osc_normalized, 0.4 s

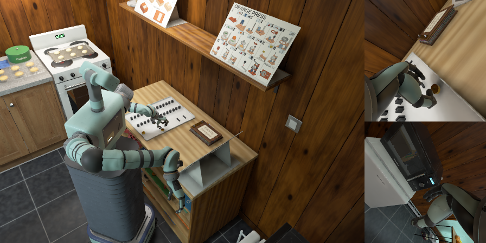R 532 -297 398, -16 -25 -96, 82 -57 1, 55, tips 13 6 105, 18 73 105, 4 74 106. L 148 491 47, 0 0 -100, -66 -75 0, 17, tips 14 -19 91, 14 -61 93, 5 -36 63. Base. Camera 742 -889 1391, -23 72 -65, 94 33 3

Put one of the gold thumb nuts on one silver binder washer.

[0.000, 0.000, 0.000, 0.000, 0.000, 0.000, -0.36, 0.000, 0.000, 0.000, 0.000, 0.000, 0.000, 0.000, 0.000, 0.000, 0.000, 0.000, 0.000, 0.000, 0.000, 0.000, -1.00, 0.001, 0.169, 0.063, 0.033, -0.145, 0.053, 0.001, -0.326, 0.246, 0.000, 0.000, 0.000]
